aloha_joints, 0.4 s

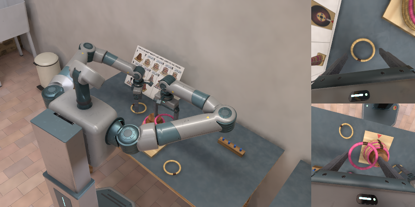R joints 106 51 -91 137 -75 91 90, 415 -221 227, 0 -1 -100, 8 100 -1, 120. L joints 93 25 -109 98 -90 72 8, 602 96 44, 0 0 -100, -90 -43 0, 126. Torso joints 680. Base. Camera -625 -791 1410, 64 39 -67, 55 -83 4
[1.625, 0.439, -1.896, 1.717, -1.569, 1.263, 0.143, 0.98, 1.850, 0.888, -1.589, 2.385, -1.307, 1.589, 1.579, 0.93, 0.680, 0.000, 0.000, 0.000]

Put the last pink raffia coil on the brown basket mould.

[1.626, 0.440, -1.896, 1.719, -1.570, 1.262, 0.145, 0.98, 1.739, 0.661, -1.644, 2.293, -1.456, 1.505, 1.774, 0.86, 0.680, 0.000, 0.000, 0.000]
